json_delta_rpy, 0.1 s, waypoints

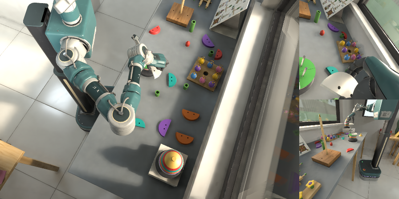R 421 -42 1023, -1 0 -100, 93 37 -1, 50, tips 14 14 124, 24 79 125, 6 79 125, -10 43 56, -22 42 51. Base. Camera 384 -652 2061, 1 38 -93, 100 6 4

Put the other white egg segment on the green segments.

{"arm": {"position": {"x": -3.2, "y": 52.8, "z": -2.2}, "rotation": {"roll": -0.2, "pitch": 0.0, "yaw": -19.7}, "grip": 0.37, "thumb": {"thumb_x": 1.0, "thumb_y": 10.5, "thumb_z": -0.6}, "index": {"index_x": -0.4, "index_y": -5.3, "index_z": -0.1}, "middle": {"middle_x": -0.4, "middle_y": -6.6, "middle_z": -1.2}, "ring": {"ring_x": 0.2, "ring_y": -0.5, "ring_z": 0.0}, "little": {"little_x": 0.6, "little_y": -0.4, "little_z": 0.3}}, "base": {"forward": 0.0, "left": -0.2, "turn_left": 0.0}}
